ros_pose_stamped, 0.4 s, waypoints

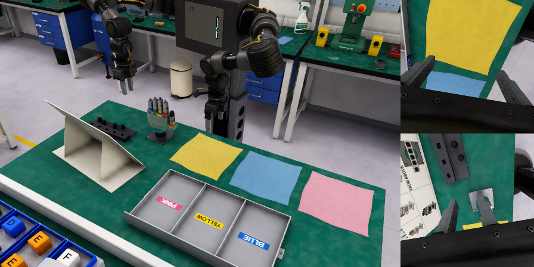R 458 -188 244, -1 1 -100, -98 -17 1, 34. L 351 236 183, 0 0 -100, -98 -18 0, 110. Base. Camera 1250 853 924, -64 -49 -59, -62 79 1
right_pose: {position: {x: 0.4578, y: -0.1878, z: 0.2438}, orientation: {x: -0.766, y: 0.643, z: 0.005, w: 0.000}}
right_gripper: {position: 0.0341}
left_pose: {position: {x: 0.3505, y: 0.2361, z: 0.1826}, orientation: {x: 0.767, y: -0.642, z: 0.002, w: 0.002}}
left_gripper: {position: 0.1100}
base: {forward: 0.0000, left: 0.0000, turn_left: 0.000}

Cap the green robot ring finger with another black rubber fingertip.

right_pose: {position: {x: 0.4752, y: -0.2465, z: 0.0913}, orientation: {x: -0.766, y: 0.643, z: 0.000, w: 0.001}}
left_pose: {position: {x: 0.3508, y: 0.2365, z: 0.1823}, orientation: {x: 0.767, y: -0.642, z: 0.001, w: 0.002}}
